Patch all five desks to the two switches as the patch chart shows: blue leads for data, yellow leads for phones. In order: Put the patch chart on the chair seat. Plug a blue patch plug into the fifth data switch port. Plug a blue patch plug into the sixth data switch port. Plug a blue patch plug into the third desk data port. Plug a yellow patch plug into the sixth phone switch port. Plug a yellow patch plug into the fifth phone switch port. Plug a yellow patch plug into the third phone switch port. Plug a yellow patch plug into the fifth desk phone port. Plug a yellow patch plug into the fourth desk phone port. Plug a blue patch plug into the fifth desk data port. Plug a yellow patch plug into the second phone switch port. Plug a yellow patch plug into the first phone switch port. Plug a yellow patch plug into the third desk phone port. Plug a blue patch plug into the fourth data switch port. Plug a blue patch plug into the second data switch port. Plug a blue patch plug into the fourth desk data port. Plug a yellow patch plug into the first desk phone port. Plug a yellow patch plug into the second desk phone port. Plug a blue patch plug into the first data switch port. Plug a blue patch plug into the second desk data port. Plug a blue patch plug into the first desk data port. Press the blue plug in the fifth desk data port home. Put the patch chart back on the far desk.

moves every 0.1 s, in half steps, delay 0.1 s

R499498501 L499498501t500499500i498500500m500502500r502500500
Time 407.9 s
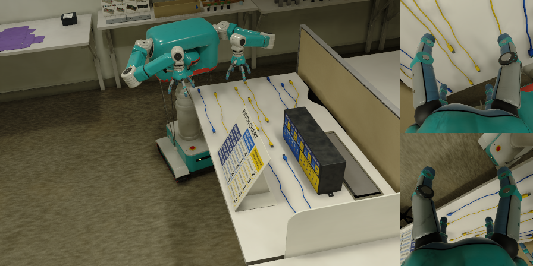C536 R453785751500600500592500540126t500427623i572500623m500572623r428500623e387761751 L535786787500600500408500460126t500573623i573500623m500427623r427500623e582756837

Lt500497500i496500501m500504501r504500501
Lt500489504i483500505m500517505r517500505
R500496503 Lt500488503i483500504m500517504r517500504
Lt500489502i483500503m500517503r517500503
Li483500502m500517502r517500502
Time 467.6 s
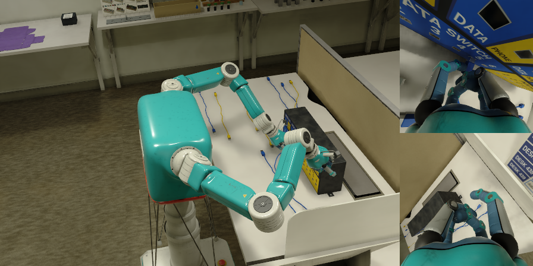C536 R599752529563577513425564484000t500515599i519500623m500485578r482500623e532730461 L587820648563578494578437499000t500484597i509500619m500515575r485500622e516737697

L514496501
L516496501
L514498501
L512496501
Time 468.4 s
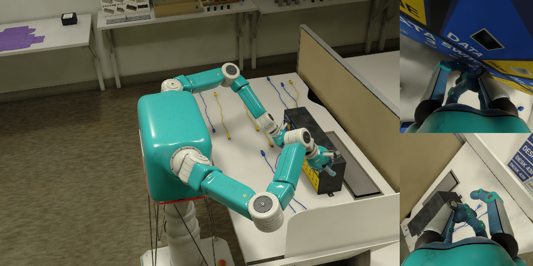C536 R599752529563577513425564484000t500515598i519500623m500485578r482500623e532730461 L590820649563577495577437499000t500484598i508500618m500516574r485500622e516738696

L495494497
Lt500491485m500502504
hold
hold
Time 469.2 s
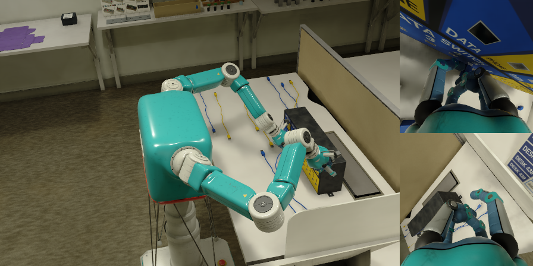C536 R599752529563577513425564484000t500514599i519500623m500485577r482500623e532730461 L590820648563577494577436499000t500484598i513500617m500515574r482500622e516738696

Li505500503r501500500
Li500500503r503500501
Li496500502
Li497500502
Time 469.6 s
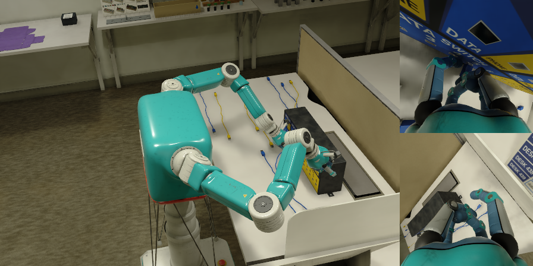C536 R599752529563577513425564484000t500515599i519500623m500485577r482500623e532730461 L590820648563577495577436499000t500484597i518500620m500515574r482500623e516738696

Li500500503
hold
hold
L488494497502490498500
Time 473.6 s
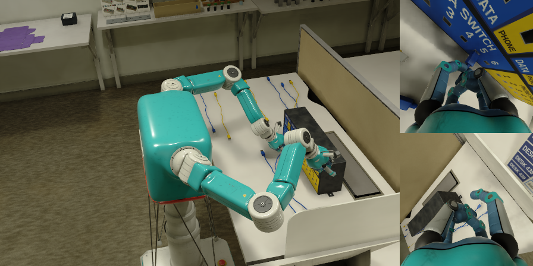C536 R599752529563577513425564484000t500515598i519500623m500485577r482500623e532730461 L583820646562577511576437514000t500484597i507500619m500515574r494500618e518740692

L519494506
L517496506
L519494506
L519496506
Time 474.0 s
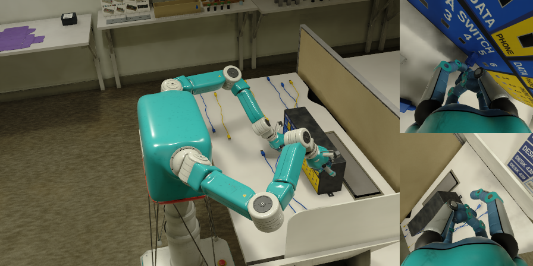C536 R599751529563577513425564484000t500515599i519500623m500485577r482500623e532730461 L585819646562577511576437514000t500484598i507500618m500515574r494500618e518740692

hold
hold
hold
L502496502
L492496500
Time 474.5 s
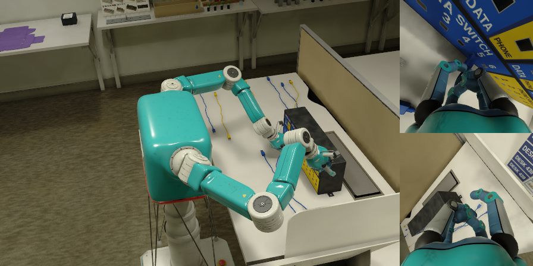C536 R599751529563577513425564484000t500515598i519500623m500485577r482500623e532730461 L585819646562577511576437514000t500484597i507500618m500515574r494500618e518740692

L490498498
hold
hold
hold
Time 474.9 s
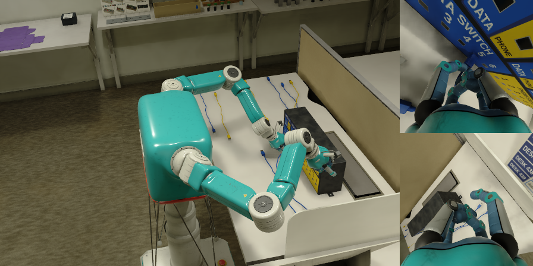C536 R599752529563577513425564484000t500515599i519500623m500485577r482500623e532730461 L585819646563577511575436514000t500484598i507500618m500515574r494500618e518740693

Li502500499r497500500
Li507500500r493500500
Li507500500r493500500
Lt500493488i508500501r492500502
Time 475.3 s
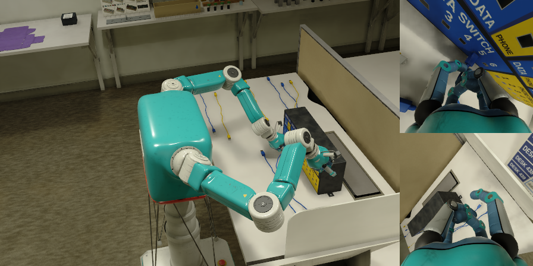C536 R599752529563577513425564484000t500515598i519500623m500485577r482500623e532730461 L584819646563577511576436514000t500484597i508500617m500515574r493500617e518740693

Li509500504r490500504
Li505500504r493500505
Li502500503
Li500500502r499500502
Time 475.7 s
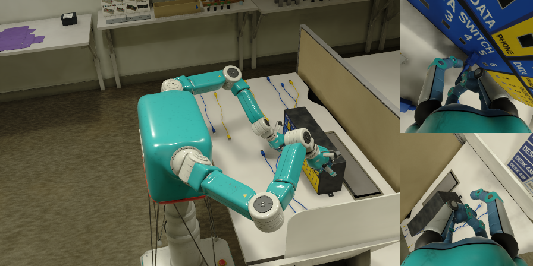C536 R599752529563577513425564484000t500515599i519500623m500485577r482500623e532730461 L584819646563577511576436514000t500484597i518500621m500515574r482500621e518740693

hold
hold
L476484497t500492488
L453468492e492474517
L433444488500494498500e492462517
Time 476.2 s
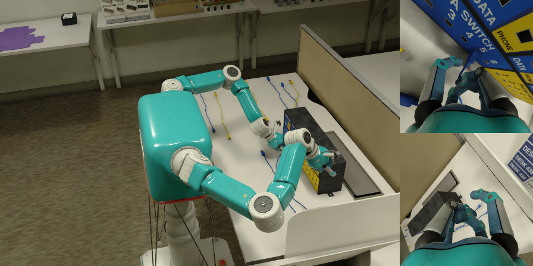C536 R599752529563577513425564484000t500515599i519500623m500485577r482500623e532730461 L581818646563577511576436514000t500484598i518500623m500515574r481500623e518739693

L423434486502484500500e496460507
L441454487500468500500
L468482489500454500500
L484502488500446500500
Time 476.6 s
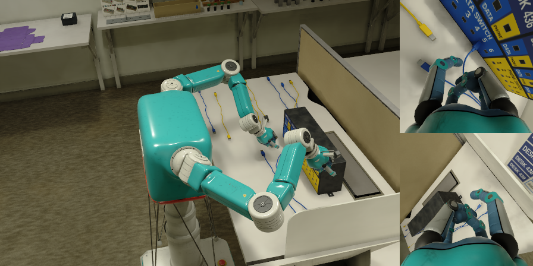C536 R599752529563577513425564484000t500515598i519500623m500485577r482500623e532730461 L568807644561576522572435527000t500484598i518500623m500515574r481500623e517733695

L490502490500446500500
L490502492500446500500e521524451
L489502494502448500500e519520451
L491500494502448500500e516522452
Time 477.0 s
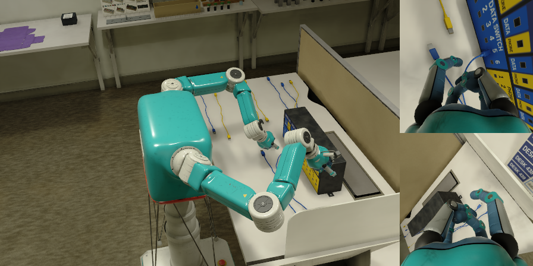C536 R599752529563577513425564484000t500515599i519500623m500485577r482500623e532730461 L565809642547577544555436553000t500484598i518500623m500515574r481500623e522739684

L491500494500446500500e514524454
L491500494500446500500
L491502494500448500500e509514457
L491502494500448500500e509498457
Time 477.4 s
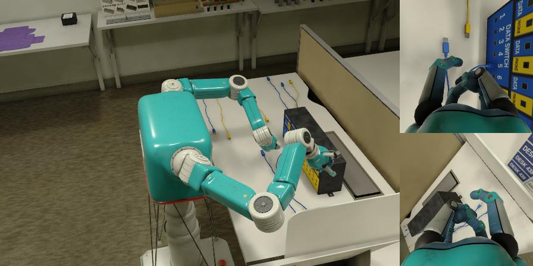C536 R599752529563577513425564484000t500515598i519500623m500485577r482500623e532731461 L563810641525576559531436570000t500484598i518500623m500516574r481500623e525744674

L489502494500448500500e509486457
L487504493500448500500e510484455
L487508493500450500500e506488460
L486518499500456498500e504500470
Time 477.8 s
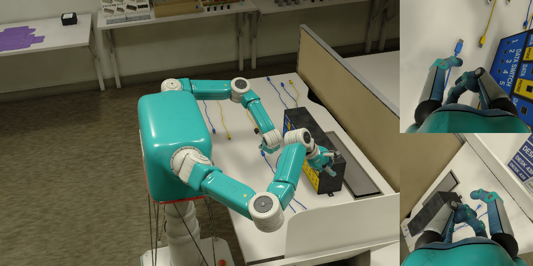C536 R599752529563577513425564484000t500515599i519500623m500485577r482500623e532730461 L560811640501576565501435576000t500484597i518500623m500515574r481500623e527742665

L487528503500466498500e499516484
L490534510500480500500e497524495
L493532513
L496518509
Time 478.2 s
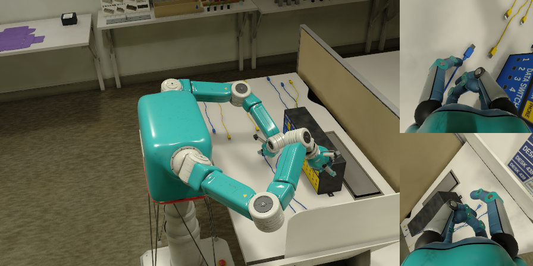C536 R599752529563577513425564484000t500515599i519500623m500485577r482500623e532730461 L558818641487576563484435575000t500484598i518500623m500515574r481500623e527744660

hold
hold
L497508516
L493518533498500500500
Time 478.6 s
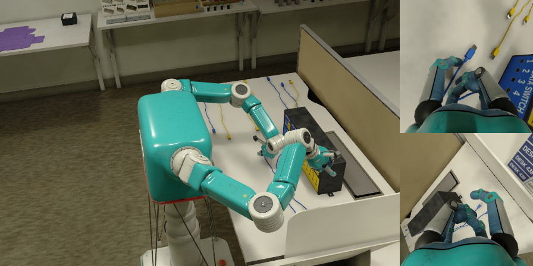C536 R599752529563577513425564484000t500515598i519500623m500485577r482500623e532730461 L557820642487576563485435575000t500484598i518500623m500515574r481500623e527746661

L489522541
L490522537
L493516523
L497510512
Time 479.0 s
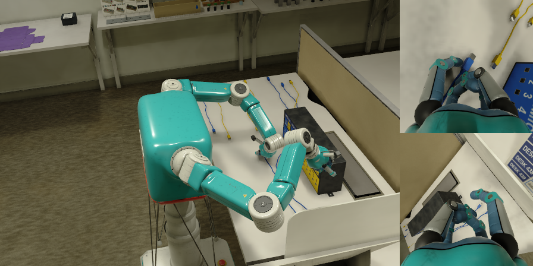C536 R599752529563577513425564484000t500515599i519500623m500485576r482500623e532730461 L556826650487577563485436575000t500484598i518500623m500515574r481500623e526748667

L499504504
L500500500
hold
L498496500
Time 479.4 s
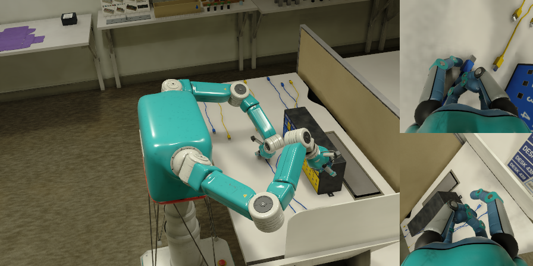C536 R599752529563577513425564484000t500515598i519500623m500485577r482500623e532730461 L556827651487577563485436575000t500484598i518500623m500516574r481500623e526749668

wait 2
Li493500500r507500500
Li486500494r514500494
Li486500493r514500493
Li486500492r514500492
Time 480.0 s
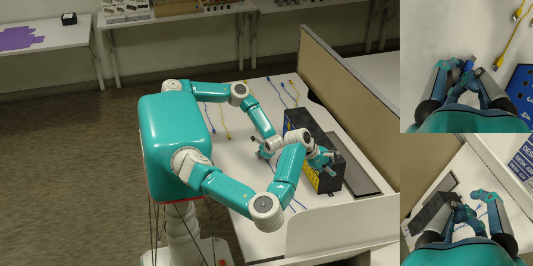C536 R599752529563577513425564484000t500515599i519500623m500485577r482500623e532730461 L556827651487577563485436575000t500484598i513500622m500515574r487500622e526749668

Li486500492r514500492
hold
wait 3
L498468500
L501442496500506500500
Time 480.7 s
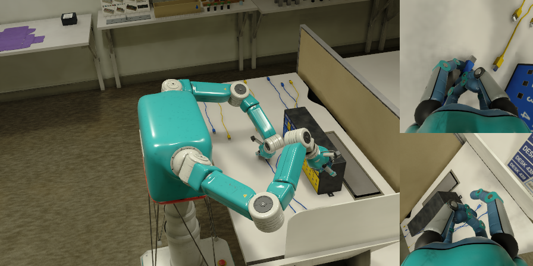C536 R599752529563577513425564484000t500515599i519500623m500485577r482500623e532731461 L556825651487577563485436575000t500484597i511500621m500515574r488500621e526748668

L508442490500524500500
L514460483500544500500
L516476481498554500500
L516486483498554500500
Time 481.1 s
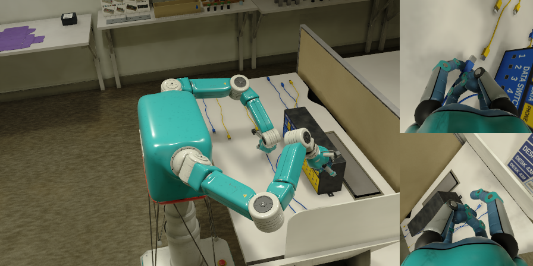C536 R599752529563577513425564484000t500515599i519500623m500485576r482500623e532730461 L559817649502577564502436577000t500484598i511500621m500515574r488500621e527741670

L518492483500554500500
L515494485500556500500
L515496485498556500500
L513496486498554502500
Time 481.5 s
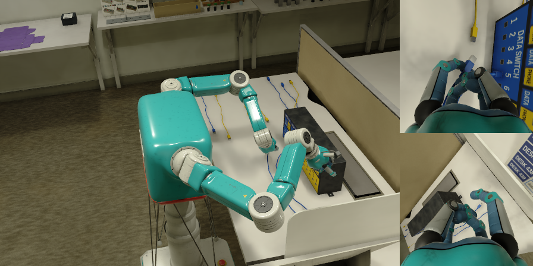C536 R599752529563577513425564484000t500515598i519500623m500485577r482500623e532731461 L563816645528577557534437570000t500484598i511500621m500516573r488500621e526736671

L513496486498554502500
L515496487498556500500
L515496487498556500500e494478519
L515496485500554502500
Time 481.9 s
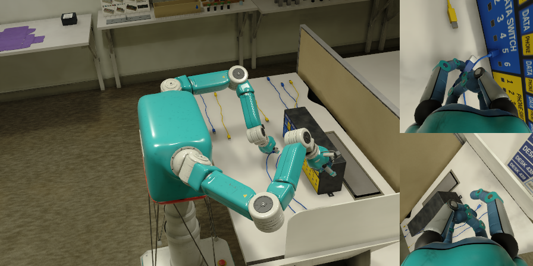C536 R599752529563577513425564484000t500515599i519500623m500485576r482500623e532731461 L567816642548578540560438551000t500484597i511500621m500515574r488500621e525732676

L520498484500554502500
L526500483500554502500
L540504486500544500500e496494511
L551508490498532500500
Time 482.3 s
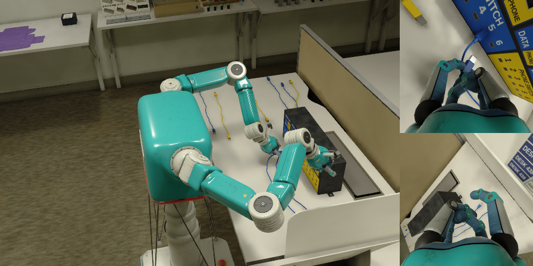C536 R599752529563577513425564484000t500515598i519500623m500485577r482500623e532731461 L573817638558579518576439523000t500484598i511500621m500515574r488500621e524728681

L548508496498518500500
L536506506
L520502504
L506498501500500500500
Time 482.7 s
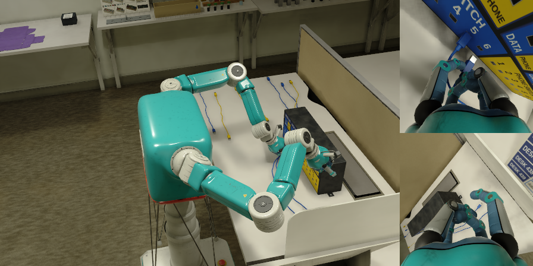C536 R599752529563577513425564484000t500515598i519500623m500485577r482500623e532730461 L582819637560579511578439515000t500484597i511500621m500515574r488500621e524730680

hold
hold
L508496502504502499500
L518496504507506497500
L518496504e505496487
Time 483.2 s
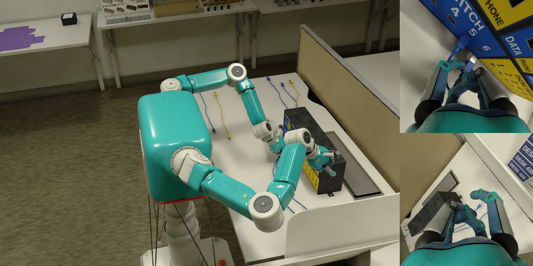C536 R599752529563577513425564484000t500515599i519500623m500485576r482500623e532730461 L583819638560579512578439514000t500484598i511500621m500515574r488500621e524730680

L514496503e504496489
L510494502e501498496
L506498501e500502498
L506498501e500502498
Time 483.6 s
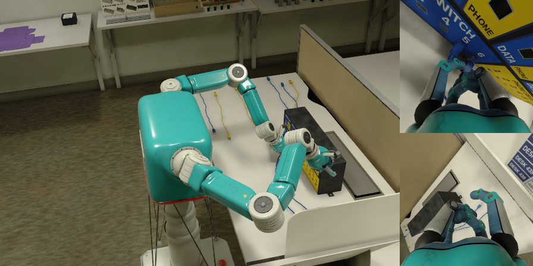C536 R599752529563577513425564484000t500515598i519500623m500485577r482500623e532731461 L587819638561578512578438511000t500484598i511500621m500516573r488500621e525730678

L504500501e500504500
hold
hold
L504496501
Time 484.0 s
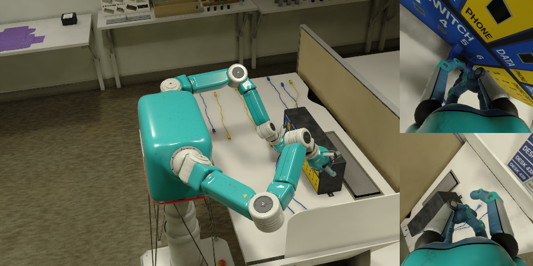C536 R599752529563577513425564484000t500515599i519500623m500485576r482500623e532730461 L588819638561578512578438511000t500484598i511500621m500515574r488500621e525730678

L508496502
L510496502
L511496504
L511496504
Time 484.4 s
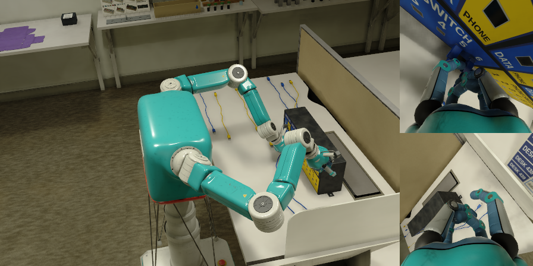C536 R599752529563577513425564484000t500515598i519500623m500485576r482500623e532730461 L589819638561579512578438511000t500484598i511500621m500516574r488500621e525731678

L513496505
hold
hold
Li502500498r498500499
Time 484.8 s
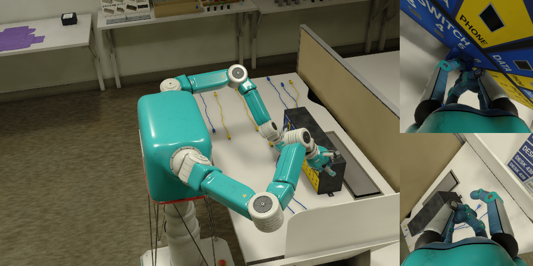C536 R599752529563577513425564484000t500515599i519500623m500485576r482500623e532730461 L590819639561579512578438511000t500484597i511500620m500515574r488500621e525731677

Li507500499r493500499
Lr493500499
L500498500i507500499r493500499
Li507500499r498500500
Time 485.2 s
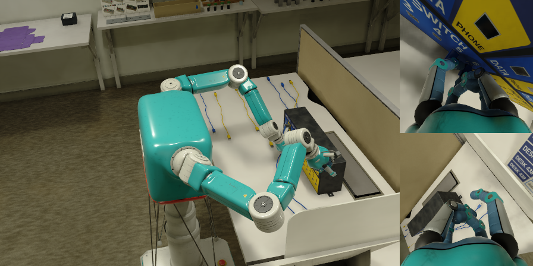C536 R599752529563577513425564484000t500515598i519500623m500485576r482500623e532730461 L591819639561578512578438511000t500484598i514500618m500515574r482500620e525731677

Li509500501r501500501
Li512500504r503500501
hold
Li508500504
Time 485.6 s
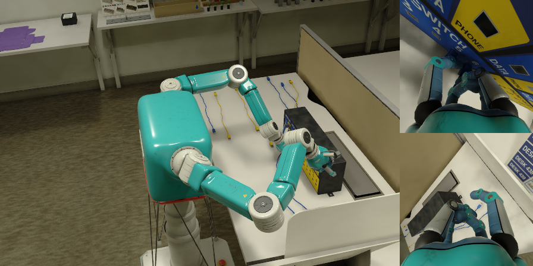C536 R599752529563577513425564484000t500515598i519500623m500485576r482500623e532730461 L591819639561578512578438511000t500484598i519500617m500515574r482500621e525731677

Li505500504
Li502500503
Li500500503
L497500503i500500502
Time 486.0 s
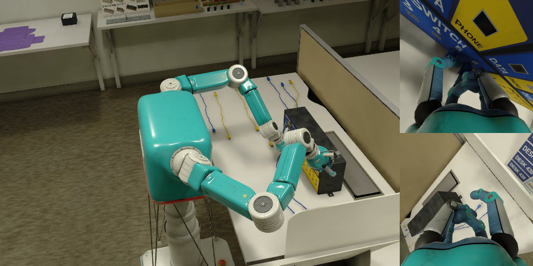C536 R599752529563577513425564484000t500515599i519500623m500485576r482500623e532730461 L591819639561578512578438511000t500484598i518500619m500515574r483500621e525731677

L492498500i501500503
L482496496498498498500i503500502
L473498494497498495500i506500502
L468502495497498495500i507500501
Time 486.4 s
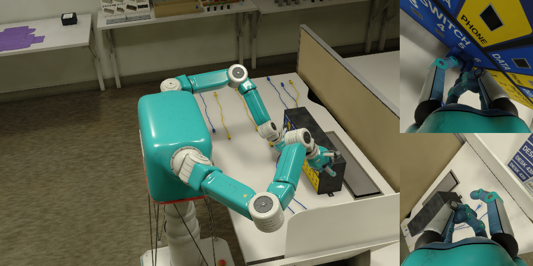C536 R599752529563577513425564484000t500515598i519500623m500485576r482500623e532730461 L589819638562578512577437512000t500484598i517500621m500516573r483500621e525731678

L478500497497498495500i506500500
L492498498i499500500r500500501
L498498500500500500500i495500501r500500502
hold
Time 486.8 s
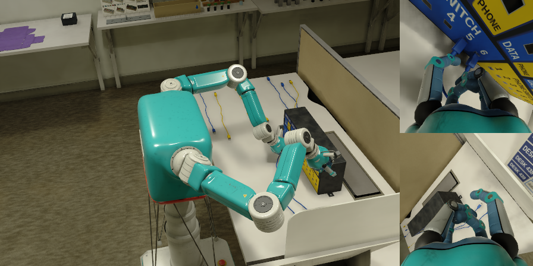C536 R599752529563577513425564484000t500515599i519500623m500485576r482500623e532730461 L585820638564576512575435514000t500484597i522500621m500515574r483500621e524732680

Li496500501r501500501
hold
Li493500500r507500500
Li486500493r514500493
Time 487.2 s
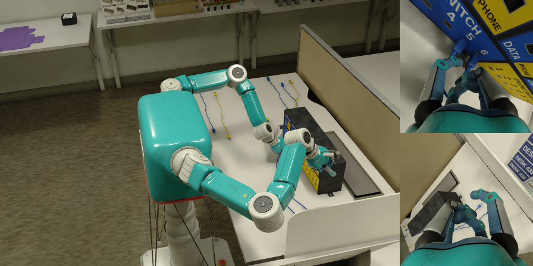C536 R599752529563577513425564484000t500515598i519500623m500485576r482500623e532730461 L585820638563577512575436514000t500484598i517500623m500515574r483500623e524732680

Li486500492r514500492
Lt500493487i486500492r514500492
Li487500491r513500491
Lr513500491
hold
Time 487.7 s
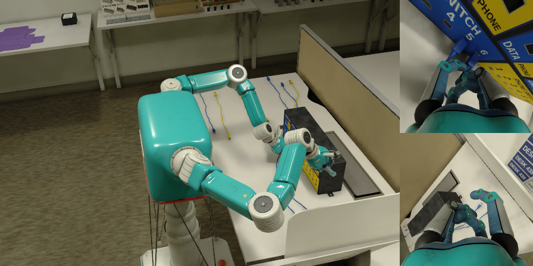C536 R599752529563577513425564484000t500515599i519500623m500485576r482500623e532730461 L585820638563577512575436514000t500484597i508500619m500515574r492500619e524732680

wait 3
L502496500
L506496501
L506496501
L508494502
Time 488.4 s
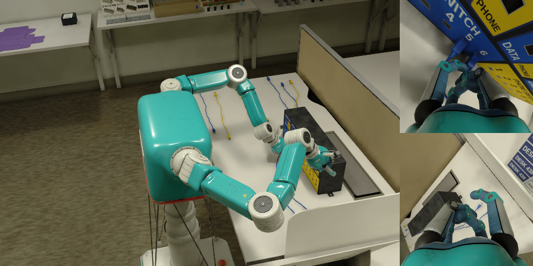C536 R599752529563577513425564484000t500515598i519500623m500485576r482500623e532730461 L586820638563577512576436513000t500484597i508500618m500515574r492500619e524732680

L510494502
L514494503
L517494506
L519494506
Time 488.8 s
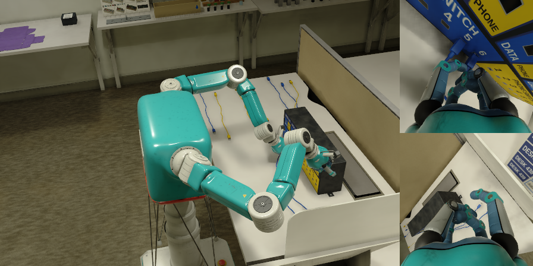C536 R599752529563577513425564484000t500515598i519500623m500485576r482500623e532730461 L587820638563577511576436513000t500484597i508500618m500515574r492500618e524732679

L517494506
L517492506
Le501492494
hold
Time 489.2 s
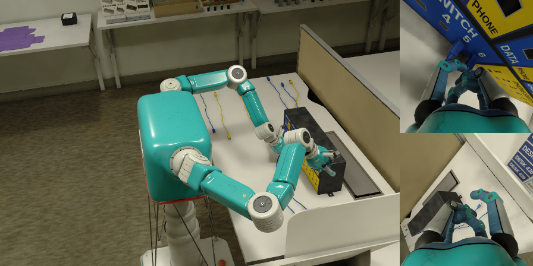C536 R599751529563577513425564484000t500515598i519500623m500485576r482500623e532730461 L587820638562577511576437513000t500484597i508500618m500516573r492500618e524732679

L517492506
hold
L515492505
L505490503
L496490501
